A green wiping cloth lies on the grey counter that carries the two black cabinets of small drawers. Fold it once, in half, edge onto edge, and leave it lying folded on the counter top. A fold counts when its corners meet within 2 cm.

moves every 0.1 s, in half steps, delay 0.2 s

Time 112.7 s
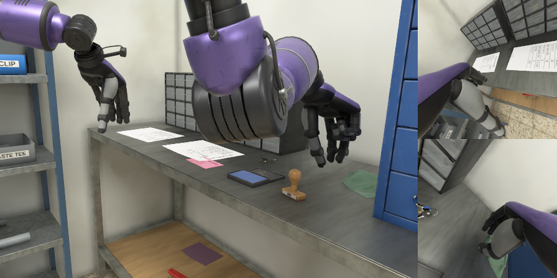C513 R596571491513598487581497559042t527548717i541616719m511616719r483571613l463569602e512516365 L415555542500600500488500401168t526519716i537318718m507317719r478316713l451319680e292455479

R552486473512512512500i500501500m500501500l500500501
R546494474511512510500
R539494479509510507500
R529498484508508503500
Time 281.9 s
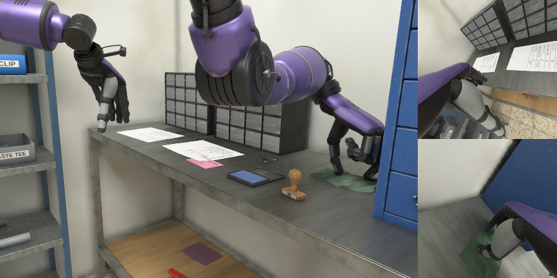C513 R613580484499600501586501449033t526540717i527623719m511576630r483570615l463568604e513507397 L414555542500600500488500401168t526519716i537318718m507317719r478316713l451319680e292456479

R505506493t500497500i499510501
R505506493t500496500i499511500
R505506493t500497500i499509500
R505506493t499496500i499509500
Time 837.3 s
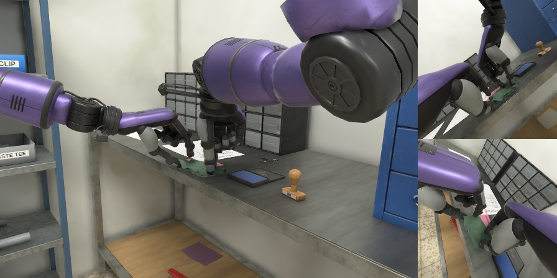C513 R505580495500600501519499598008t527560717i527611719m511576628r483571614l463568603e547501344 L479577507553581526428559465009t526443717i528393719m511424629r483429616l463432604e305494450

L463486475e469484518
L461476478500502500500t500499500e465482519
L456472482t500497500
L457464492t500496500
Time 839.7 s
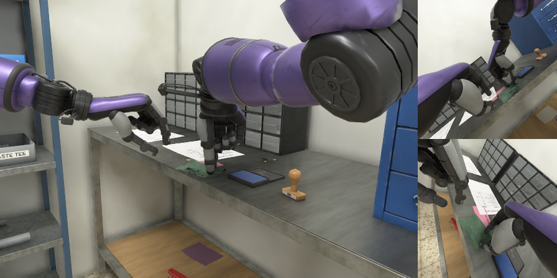C513 R505580495500600501519499598008t527560717i527611719m511576628r483571614l463568603e547501344 L461565503553581526427559466008t526443718i531394719m508423631r483429616l463432604e284484459

R504508499500502500500 Li501499500
R508506501 Lm498501499
R514508504500504500500 Li501498501m498501499
R517506506 Lm498501499
R521506509502506498500 Li501498501m498501499
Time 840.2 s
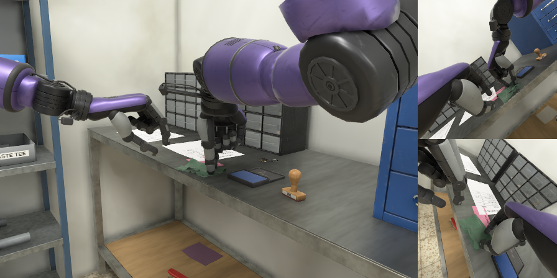C513 R506580495500600501520499598008t527560717i527611719m511576628r483571614l463568603e547501345 L461565503553581526427559465008t526443718i532395719m506423631r483429616l463432604e284484459

R527506512502506498500 Lm498501499
R528506514500508500500 Li501498500m498501499
R532506519500508500500 Lm498500499
R534504519502508498500 Lm498500499
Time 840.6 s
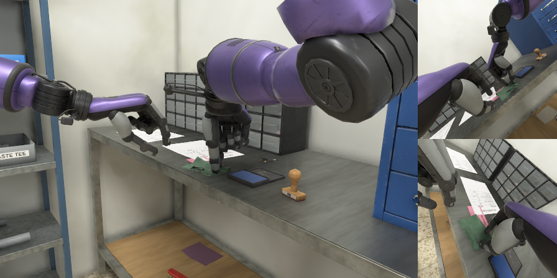C513 R511580499499600501525500597008t527559717i527611719m511576628r483571614l463568603e546502347 L461565503553581526427559466007t526443718i535396720m504423631r483429616l463432604e284484459

R536504519502508498500 Li500497500
R538504517502510498500
R538504517502510498500
R538504519502508498500
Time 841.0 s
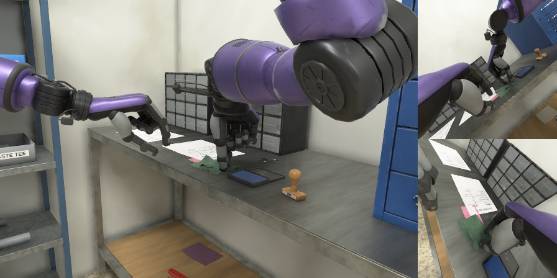C513 R518580504499600500531500595008t527559717i527611719m511576628r483571614l463568603e546502350 L461565503553581526427559466007t526443718i536396719m503423630r483429616l463432604e284484459

R536504517502508498500
R536504515
R534504515502504498500
R534504515
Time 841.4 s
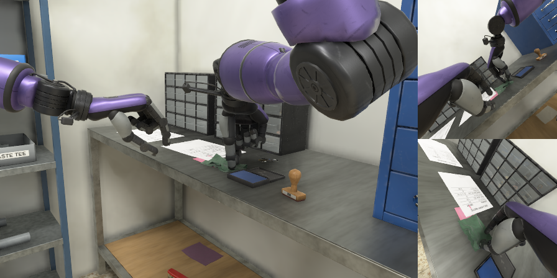C513 R524580507499600500535500594008t527559717i527611719m511576628r483571614l463568603e546502353 L461565503553581526427559465007t526443718i536396719m503423630r483429616l463432604e284484459

R531504512
R531504508
R527504508
R523504507
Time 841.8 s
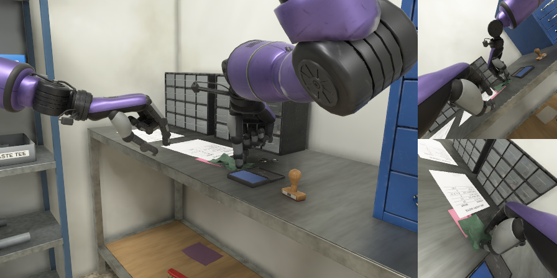C513 R531580511499600500536500593008t527559717i527611719m511576628r483571614l463568603e547501356 L461565503553581526427559465007t526443718i536396719m503423630r483429616l463432604e284484459

R522504505
R518504503
R514504500
R510504499
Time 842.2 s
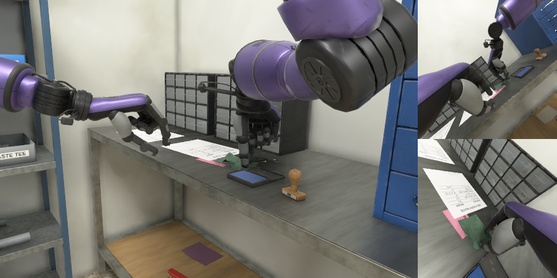C513 R535580513499600501536500593008t527559717i527611719m511576628r483571614l463568603e549500357 L461565503553581526427559465007t526443718i536396719m503423630r483429616l463432604e284484459

R508506499
R506504497
hold
hold
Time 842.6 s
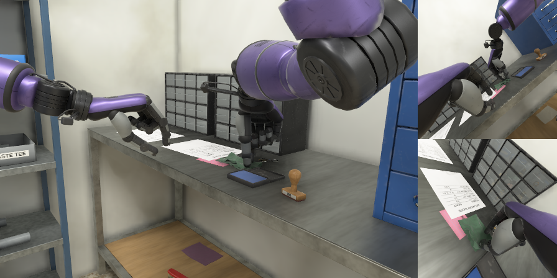C513 R537580514499600501536499593008t527559717i527611719m511576628r483571614l463568603e549499358 L461565503553581526427559465007t526443718i536396719m503423630r483429616l463432604e284484459

hold
hold
L508498503t500494500i500499501
L517496510500500502500e531492512
L526496518t500494500i500500501e543484522
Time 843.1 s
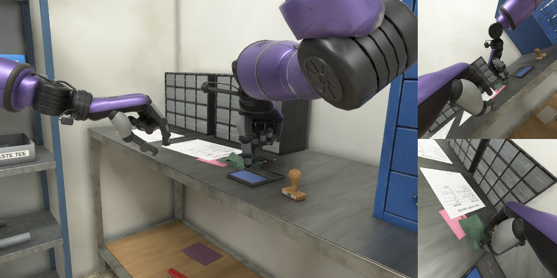C513 R537580514500600501537499593008t527560717i527611719m511576628r483571614l463568603e549499357 L461565503553581526427559465007t526443718i536396719m503423630r483429616l463432604e284484459

L535494525499502504500t500494499i500502500e553480524
L545498526497504506500t500494500e568478522
L554496530i499503500e580476521
L559498528499502504500t500496500e586478518
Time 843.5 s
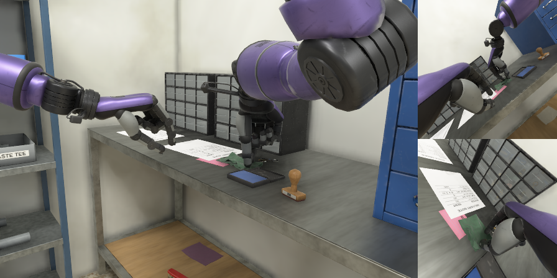C513 R537580514500600501537499593008t527560717i527611719m511576628r483571614l463568603e549499357 L466565507552582525426558466000t527435718i536397720m503423630r483429616l463432604e290482462

L561500525499502506500t499496500i499503500e589482513
L561500523499500506500t500497500i500503500e590484505
L562502519499500506500t500498500i500503500
L562502517501500504500i500504500r499500500
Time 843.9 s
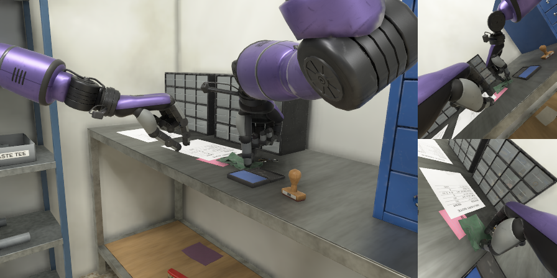C513 R537580514500600501537499593008t527560717i527611719m511576628r483571614l463568603e549499357 L480567514550584521423554466000t526429718i536400720m503423630r483429616l463432604e310475468

L563504513501502504500i500504500
L563508511501500504500i500504500
L561508511501500504500i500504500
L556510506501500504500t500499499i500500499
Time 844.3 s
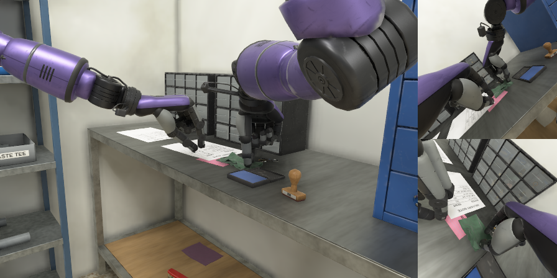C513 R537580514500600501537499593008t527560717i527611719m511576628r483571614l463568603e549499357 L492569518548586519421551467000t526428718i537404720m503423630r482429616l463431604e323472467

L546508502t501493498i501505498m500500498r500500498l500500498
L535508499502498500500t502485495i502512495m500501494r500500495l501500495
L525510497504498501500t501484495i501514495r500500495l502499495
L515508496504498501500t500493498i499506498m500501494r500500495l502499496
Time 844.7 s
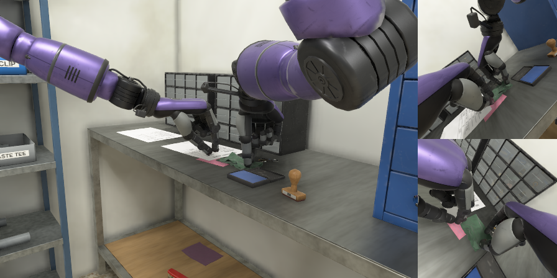C513 R537580514500600501537499593008t527560717i527611719m511576628r483571614l463568603e549499357 L504572520545588516418548468000t526427717i537406719m503423629r482429615l463431604e340471462

L505506495t499500500i496500500m500501494r500499495l501499496
L499500494m500501494r500499495l500499496
Lt500500499m500500495r500499495l500499496
Lm500498497r500498497l500499498
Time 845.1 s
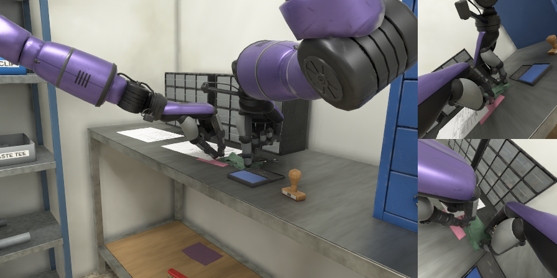C513 R537580514500600501537499593008t527560717i527611719m511576628r483571614l463568603e549499357 L508576520544588516418547468000t526425717i539407720m503424622r482429608l463430598e347474456

L500488498m500498499r500498500l501500500
Lm500499501r500499501l501501501
L501494496500500502500
L499500496t501498500r500500501l500500501
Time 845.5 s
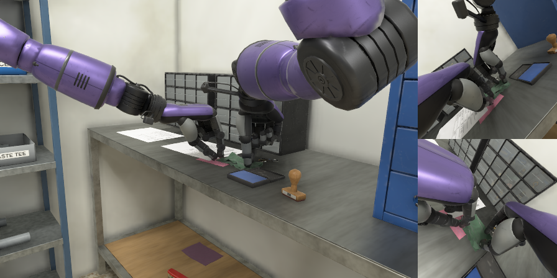C513 R537580514500600501537499593008t527560717i527611719m511576628r483571614l463568603e549499357 L508577520544588517418548468000t525427717i537406720m503423617r482427604l462429595e347475455

L498500498m500501501l500500501
L496500497502500500500
Lt501495499i501505498m500500501r500500501
L498494498t502488496i502513495m499500500r500500499l501500500
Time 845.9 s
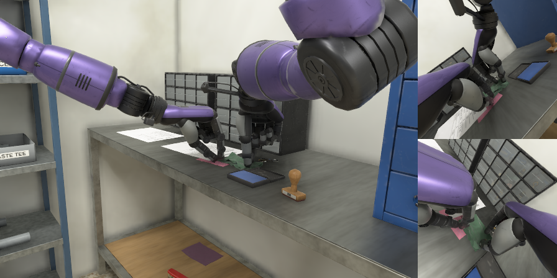C513 R537580514500600501537499593008t527560717i527611719m511576628r483571614l463568603e549499357 L508579520544588516418547468000t525426717i537406720m503423619r482428606l462430596e348476454

L498494500t503482493i503521492m500500497r500499497l501499497
Li501519492m500500495r500499495l501499496
Lt502491496i496510496m500500495r500499495l500499496
Lt502503501i492496501m500500495r500499496l500499496
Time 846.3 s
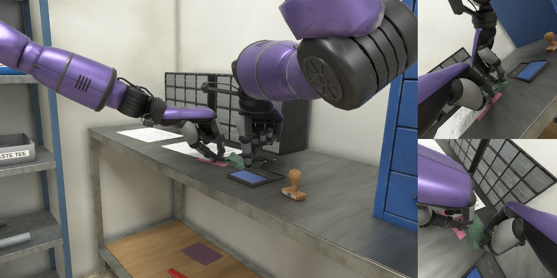C513 R537580514500600501537499593008t527560717i527611719m511576628r483571614l463568603e549499357 L507580520544588517417547468000t525419715i545413718m503423617r482427604l462429594e349477453

Lt502511503i493490503m500500495r500499496l499499496
L498490498t504511503m500499497r500498498l500499499
L498492498m499499502r501500503l501501503
Lt507510503m499500505r501501505l501501505
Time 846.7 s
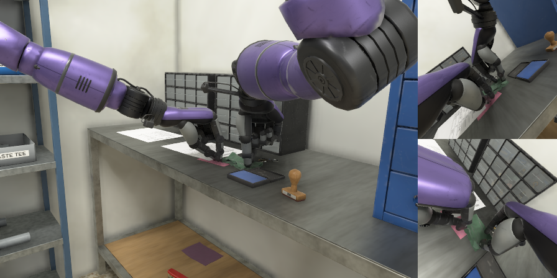C513 R537580514500600501537499593008t527560717i527611719m511576628r483571614l463568603e549499357 L508580520544588517418547468000t519416712i538412717m504423612r482426599l461428589e349477453

L498488498t507510504i500493503m500501505r501502505l501502505
L496492497t504511503i499496502m499502516r501503514l500503512
L496496497i499499501
L495494495t502510503i499502501l501501507
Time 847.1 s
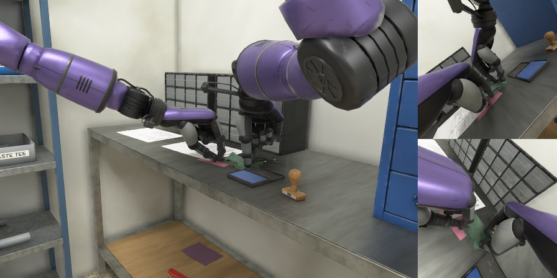C513 R537580514500600501537499593008t527560717i527611719m511576628r483571614l463568603e549499357 L508580520544588517418547468000t521422713i537405720m503422616r483427603l461429594e349477452

L491494495t502511503m500500503r500500502
L486494496502502500500
L484494496502504500500t502514503m501500500r499500500
L481494493500506502500t502507502i501509497m501501498r499500497l501500498
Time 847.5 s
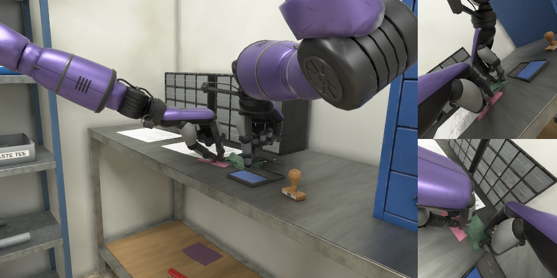C513 R537580514500600501537499593008t527560717i527611719m511576628r483571614l463568603e549499357 L507580520544588517418547468000t522423713i536405722m503423630r484429616l462432604e348478452

L479494493500506502500t502498499i502517493m501501494r500500495l501499495
L478496495500506502500t502491497i503522491m500501494r500500495l502499495
L480496495500508500500t502491496m500501494r500500495l502499496
L480494495500508500500t501499499i496508497m500500494r500500495l501499496
